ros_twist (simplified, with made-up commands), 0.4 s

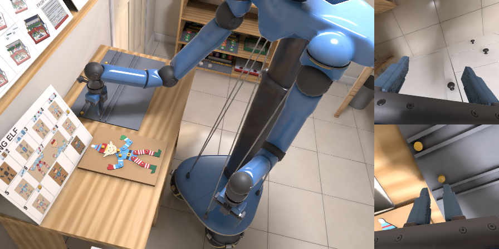R 588 -394 56, 0 0 -100, -85 -53 0, 25. L 407 303 28, 3 1 -100, -26 97 0, 94. Base. Camera 964 578 1120, -47 -49 -74, -80 58 13

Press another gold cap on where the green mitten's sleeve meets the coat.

right_twist: {linear: {x: -0.005, y: -0.043, z: -0.028}, angular: {x: 0.00, y: 0.00, z: 0.18}}
right_gripper: {position: 0.025}
left_twist: {linear: {x: 0.000, y: 0.000, z: 0.000}, angular: {x: 0.00, y: 0.00, z: 0.00}}
left_gripper: {position: 0.094}
cmd_vel: {linear: {x: 0.000, y: 0.000}, angular: {z: 0.000}}
